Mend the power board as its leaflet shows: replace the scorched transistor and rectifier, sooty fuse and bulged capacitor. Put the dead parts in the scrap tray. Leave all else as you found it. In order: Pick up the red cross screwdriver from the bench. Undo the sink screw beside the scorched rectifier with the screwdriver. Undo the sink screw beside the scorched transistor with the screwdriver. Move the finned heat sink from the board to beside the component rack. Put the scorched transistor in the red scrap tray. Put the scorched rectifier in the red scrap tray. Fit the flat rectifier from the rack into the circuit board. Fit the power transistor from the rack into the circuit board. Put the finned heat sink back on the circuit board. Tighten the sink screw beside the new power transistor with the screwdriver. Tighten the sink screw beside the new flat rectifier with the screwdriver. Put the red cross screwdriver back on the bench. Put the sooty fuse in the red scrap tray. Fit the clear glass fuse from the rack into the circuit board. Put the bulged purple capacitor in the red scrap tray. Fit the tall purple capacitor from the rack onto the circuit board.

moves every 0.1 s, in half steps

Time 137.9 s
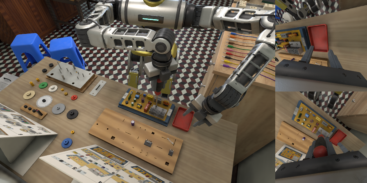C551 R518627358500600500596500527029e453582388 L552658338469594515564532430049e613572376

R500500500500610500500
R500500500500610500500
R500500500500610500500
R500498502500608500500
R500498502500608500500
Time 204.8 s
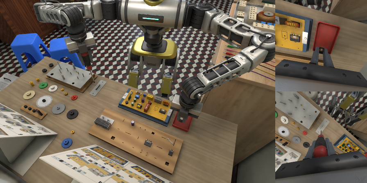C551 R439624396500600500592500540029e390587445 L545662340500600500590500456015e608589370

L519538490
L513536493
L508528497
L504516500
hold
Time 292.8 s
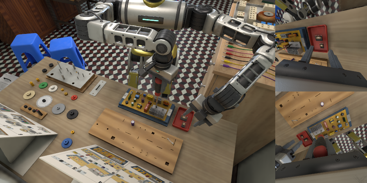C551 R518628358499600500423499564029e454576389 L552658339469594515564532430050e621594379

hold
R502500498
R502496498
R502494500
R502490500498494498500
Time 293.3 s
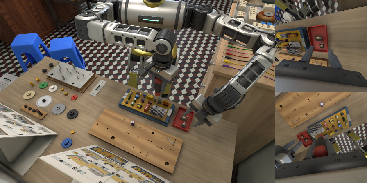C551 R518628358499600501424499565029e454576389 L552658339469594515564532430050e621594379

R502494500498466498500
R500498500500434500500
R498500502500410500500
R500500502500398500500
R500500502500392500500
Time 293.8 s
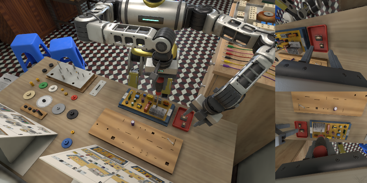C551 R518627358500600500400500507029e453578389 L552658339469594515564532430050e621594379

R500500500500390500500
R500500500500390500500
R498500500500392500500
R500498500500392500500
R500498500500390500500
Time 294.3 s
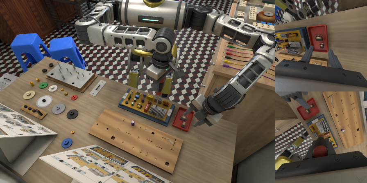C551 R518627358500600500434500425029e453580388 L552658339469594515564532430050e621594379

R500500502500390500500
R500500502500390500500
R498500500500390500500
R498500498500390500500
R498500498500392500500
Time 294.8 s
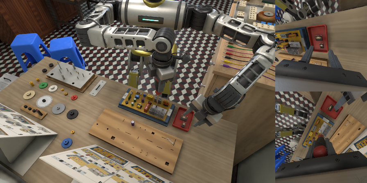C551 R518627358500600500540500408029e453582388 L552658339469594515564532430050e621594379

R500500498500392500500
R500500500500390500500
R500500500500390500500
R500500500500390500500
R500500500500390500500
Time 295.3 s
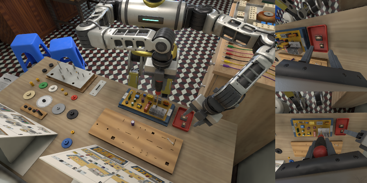C551 R518627358500600500599500486029e453584388 L552658339469594515564532430050e621594379

R500500500500390500500
R500500500500392500500
R500498500500402500500
R500498500500418500500
R500504500500452500500
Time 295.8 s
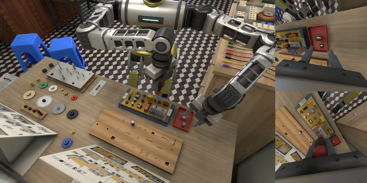C551 R518627358500600500575500566029e453585388 L552658339469594515564532430050e621594379

R500508500
R502508500500498500500
R502506500
hold
hold
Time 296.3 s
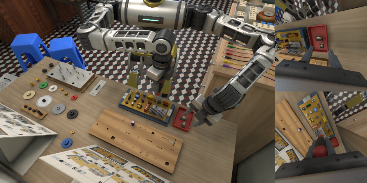C551 R518628358499600500565500576029e454586388 L552658339469594515564532430050e621594379

R502504500500534498500
R502504500500570500500
R502504500500592498500
R500504500500604498500
R500504500500610498500
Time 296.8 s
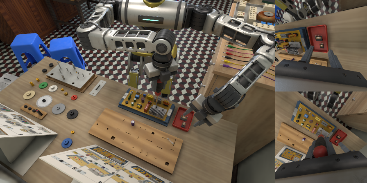C551 R518628358499600500597501524029e454585388 L552658339469594515564532430050e621594379

R500504500500612498500
R500504500500612498500
R502504502500612498500
R502504502500610498500
R502504502500610498500
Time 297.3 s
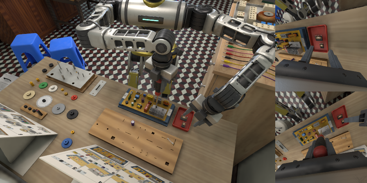C551 R518628358499600500571500429029e453584388 L552658339469594515564532430050e621594379

R502504500500612498500
R502504500500612498500
R502504500500612498500
R502504500500612498500
R502504500500610498500
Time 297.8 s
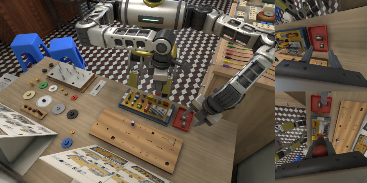C551 R518628358499600500476500403029e453582388 L552658339469594515564532430050e621594379

R502504500500610498500
R502504500500612498500
R502504500500612498500
R502504500500612498500
R502504500500612498500
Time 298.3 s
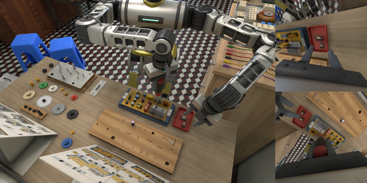C551 R518628358499600500405499470029e453580389 L552658339469594515564532430050e621594379

R502504500500610498500
R502504498500608498500
R502504498500600498500
R502504498500584498500
R502504498500552498500
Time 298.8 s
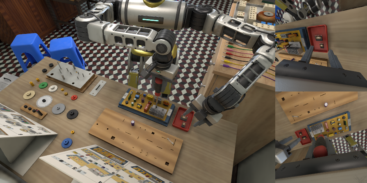C551 R518628358499600500418499558029e454577389 L552658339469594515564532430050e621594379

hold
hold
hold
R502498500
R502494500
R502492500
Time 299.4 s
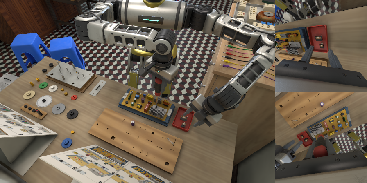C551 R518628358500600500424499564029e454577389 L552658339469594515564532430050e621594379

R502492500498496498500
R500494500500466500500
R498496500500434500500
R500500500500410500500
R498502500500396500500
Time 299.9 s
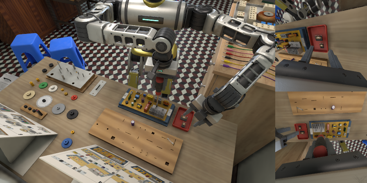C551 R518627358500600500401500517029e453578389 L552658339469594515564532430050e621594379

R500500500500392500500
R500500500500392500500
R500500502500390500500
R500500502500390500500
R500500500500392500500
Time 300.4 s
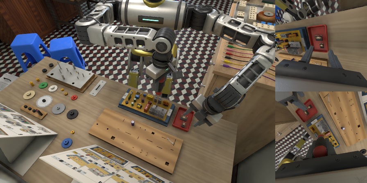C551 R518627358500600500434500425029e453580388 L552658339469594515564532430050e621594379

R500500500500392500500
R500500500500390500500
R498500500500390500500
R498500500500390500500
R498498500500390500500
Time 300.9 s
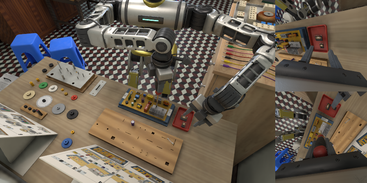C551 R518627358500600500530500405029e453582388 L552658339469594515564532430050e621594379

R500498500500390500500
R500500500500392500500
R500500500500392500500
R500500500500390500500
R500500500500390500500
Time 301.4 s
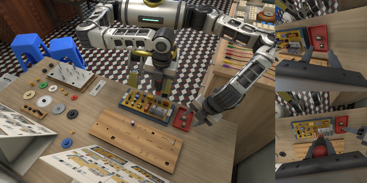C551 R518627358500600500594500466029e453584388 L552658339469594515564532430050e621594379

R500500500500390500500
R500500500500390500500
R500498500500392500500
R500498500500402500500
R500500500500418502500
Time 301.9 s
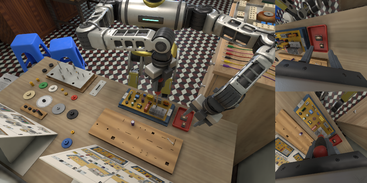C551 R518627358500600500575500566029e453585388 L552658339469594515564532430050e621594379

R500504500500452502500
R502506500500484500500
R502508500
R500508500
hold
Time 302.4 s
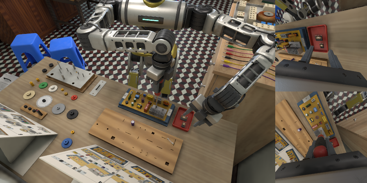C551 R518628358499600500565501576029e454586388 L552658339469594515564532430050e621594379

hold
R500502500500532498500
R500502500500568498500
R500502500500592500500
R500502500500604500500
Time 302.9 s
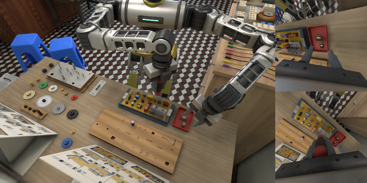C551 R518628358499600500594501533029e453585388 L552658339469594515564532430050e621594379

R500502500500610498500
R500502500500610498500
R502502500500610498500
R502502500500610500500
R502502500500608498500
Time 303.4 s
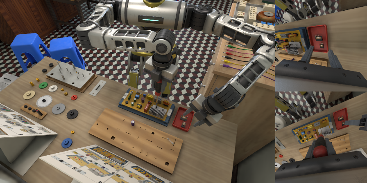C551 R518628358499600500577501436029e453584388 L552658339469594515564532430050e621594379

R502502500500608498500
R502502502500610498500
R502502502500610498500
R502502502500610498500
R502502500500610498500
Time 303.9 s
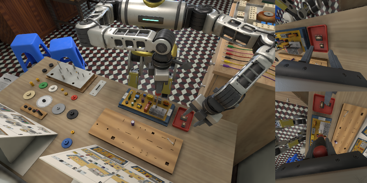C551 R518628358499600500486499401029e453582388 L552658339469594515564532430050e621594379

R502502500500610498500
R502502500500610498500
R502502500500610498500
R502502500500610498500
R502502500500610498500
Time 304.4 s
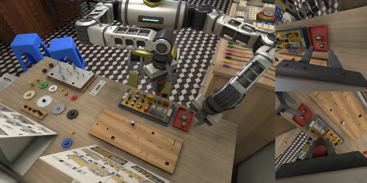C551 R518628358499600500412499452029e453580388 L552658339469594515564532430050e621594379

R502502500500610498500e498502500
R502502498500610498500
R502502498500608498500
R502502498500598498500
R500500498500582498500
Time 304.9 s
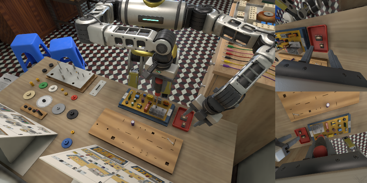C551 R518628358499600500415499553029e454579389 L552658339469594515564532430050e621594379

R500500498500550498500
hold
R502500500
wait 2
R500496500
R500492500
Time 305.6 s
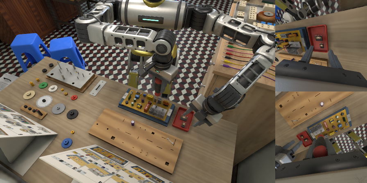C551 R518628358499600500424499564029e453579389 L552658339469594515564532430050e621594379

R500490500
R500488500498496498500
R502488502498470498500
R500498502500440500500
R500502500500418502500
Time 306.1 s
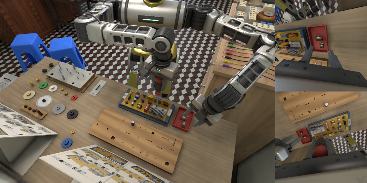C551 R518627358501600500411501545029e453579389 L552658339469594515564532430050e621594379

R500500500500408502500
R500500500500404500500
R500500500500402500500
R498500500500402500500
R500500502500400500500
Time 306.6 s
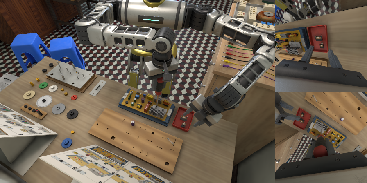C551 R518627358500600500409500459029e453581388 L552658339469594515564532430050e621594379

R500500500500400500500
R500498500500402500500
R500498500500402500500
R500500500500402500500
R500502500500402500500
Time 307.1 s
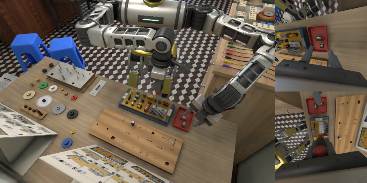C551 R518627358500600500478500402029e453582388 L552658339469594515564532430050e621594379

R500500500500402500500
R500500500500400500500
R500500500500402500500
R498500500500412500500
R498500500500426500500
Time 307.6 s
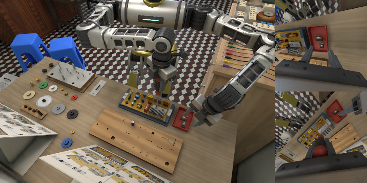C551 R518627358500600500562500422029e453584388 L552658339469594515564532430050e621594379

R500504500500456500500
R500508500
R500508500
R500506500500500500500
hold
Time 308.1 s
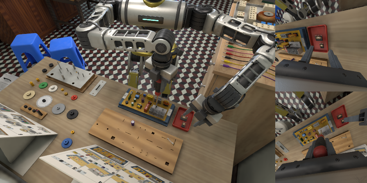C551 R518628358500600500576500435029e453584388 L552658339469594515564532430050e621594379

hold
R500504500500530498500
R502504502500564498500
R502504502502584498500
R502504500502594498500
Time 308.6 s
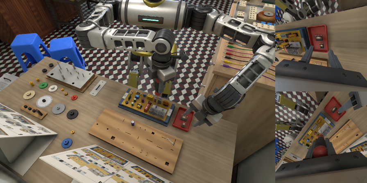C551 R518628358500600500546500411029e453584388 L552658339469594515564532430050e621594379

R502504500502600498500
R502504500500600498500
R504504500500600498500
R504504500500600498500
R504506500500600498500
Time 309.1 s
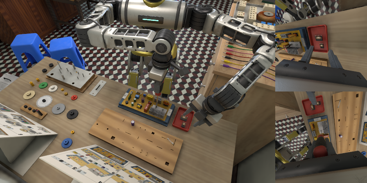C551 R518628358499600500449500414029e453583388 L552658339469594515564532430050e621594379

R504506500500600498500
R502504500500600498500
R502504500500600498500
R502504500500602498500
R502502500500602498500
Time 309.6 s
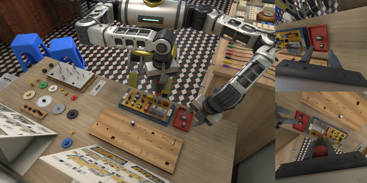C551 R518628358499600500401499488029e453581388 L552658339469594515564532430050e621594379

R500502498500602498500
R500502498500600498500
R502502498500590498500
R502502500500576498500
R502502500500546498500
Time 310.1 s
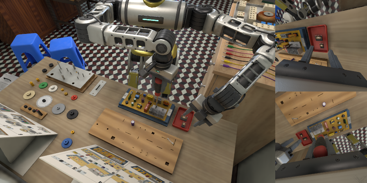C551 R518628358499600500419500558029e453579389 L552658339469594515564532430050e621594379

R502502500500518498500
hold
hold
R502496500
R504490500500498498500
R513482495500488498500
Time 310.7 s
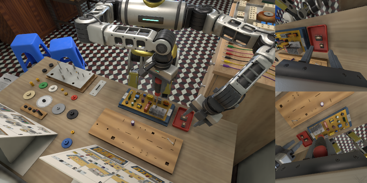C551 R518628358499600500423499564029e453579389 L552658339469594515564533430050e621594379

R521478490500474498500
R527490487500466500500
R532500485500464500500
R525500489500464500500
R517500494498460500500
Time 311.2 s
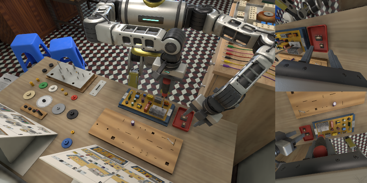C551 R525626355500600501409500542029e462578388 L552658339469594515564532430050e621594379

R506500497498444500500
R502500498500426500500
R500498500500408500500
R500498500500396500500
R498500502500392500500
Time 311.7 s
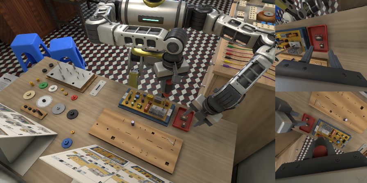C551 R526625355500600500403500477029e463579388 L552658339469594515564532430050e621594379

R498500502500392500500
R498500500500390500500
R500500500500390500500
R500500500500390500500
R500500500500390500500
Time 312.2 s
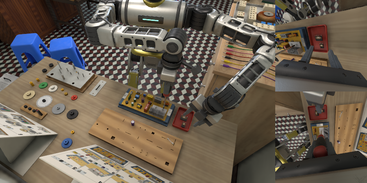C551 R526625355500600500479500402029e462581388 L552658339469594515564532430050e621594379

R498500500500392500500
R498500500500392500500
R500498498500390500500
R500498498500390500500
R500500500500390500500
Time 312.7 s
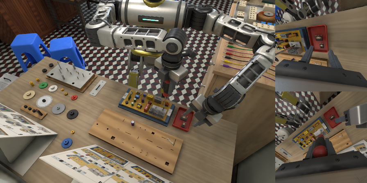C551 R526625354500600500573500431029e462582388 L552658339469594515564532430050e621594379

R498500500500390500500
R500500500500390500500
R500500500500390502500
R500500500500390502500
R500500500500392500500
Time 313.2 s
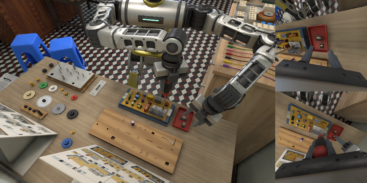C551 R526625355500600500596500527029e463583387 L552658339469594515564532430050e621594379

R502500500500402500500
R500500498500418500500
R500498500500452500500
R500498500500484500500
hold
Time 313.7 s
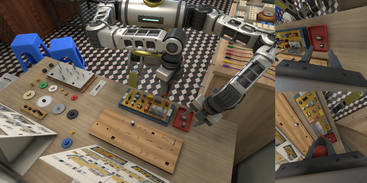C551 R526625354500600500565500576029e463583387 L552658339469594515564532430050e621594379

R500500500500500500500
hold
R500504500
R500508500
R500512500
R500510498
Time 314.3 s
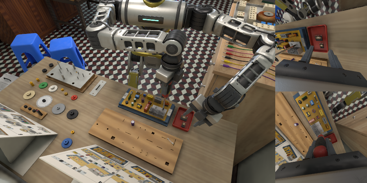C551 R526627354500600500565500576029e463584387 L552658339469594515564532430050e621594379

R500508498
R502506500500504500500
R502506500500532500500
R502506500500566498500
R500506500500592498500
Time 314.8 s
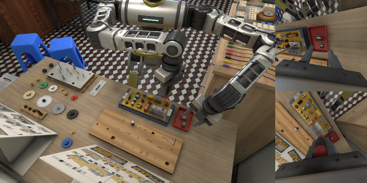C551 R526628354499600500581501558029e463584387 L552658339469594515564532430050e621594379

R500506500500604498500
R502506500500610498500
R502506502500610500500e498508498
R502506502500610500500
R500506502500612498500
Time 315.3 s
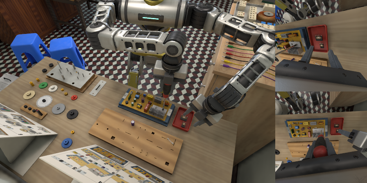C551 R526628354499600500593501463029e463584387 L552658339469594515564532430050e620593379

R500504500500610498500
R502504500500610498500
R502504500500610498500
R502504500500610498500
R502504500500610498500
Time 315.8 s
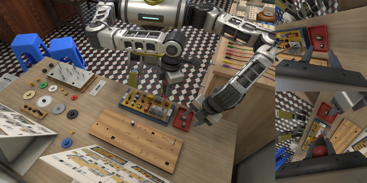C551 R525628354500600500517500401029e462584387 L552658339469594515564532430050e620593379

R504504500500610498500
R504504500500610498500
R504504500500610498500
R502504498500610498500
R502504498500610498500
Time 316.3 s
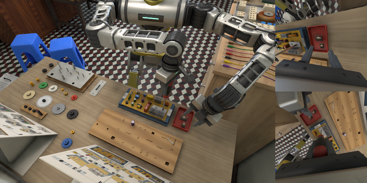C551 R526628354499600500432500427029e463583387 L552658339469594515564532430050e620593379

R502506500500610498500
R502506500498610498500
R502506500498612498500
R502504498500610498500
R502504498500598498500
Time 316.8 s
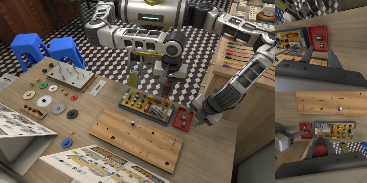C551 R526628354500600500405500530029e462582387 L552658339469594515564532430050e621593379

R502506498500582498500
R502506498500550498500
hold
hold
hold
